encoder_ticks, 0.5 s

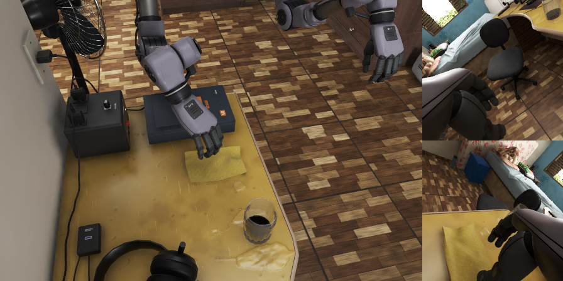R joints 30 12 95 26 -89 -17, 607 -298 96, 2 1 -100, 92 39 2, 50, tips 15 14 125, 23 79 126, 5 79 125, -14 80 121, -35 79 110. L joints 39 -3 93 7 -96 -12, 632 224 152, 0 0 -100, -96 28 0, 32, tips 15 -23 125, 23 -70 125, 5 -70 125, -13 -70 121, -33 -70 110. Torso joints 361. Base. Camera 1123 -536 733, -60 30 -74, 45 89 0
2389,2183,3134,2342,1032,1851,50,15,14,125,23,79,126,5,79,125,-14,80,121,-35,79,110,2488,2016,3105,2125,960,1907,32,15,-23,125,23,-70,125,5,-70,125,-13,-70,121,-33,-70,110,361,0,0,2048

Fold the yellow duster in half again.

2423,2203,3049,2467,1022,1666,50,15,15,124,23,79,125,5,79,125,-14,80,121,-35,79,110,2488,2016,3104,2125,960,1907,31,15,-23,125,22,-70,125,5,-70,125,-13,-70,121,-33,-70,110,361,0,0,2048
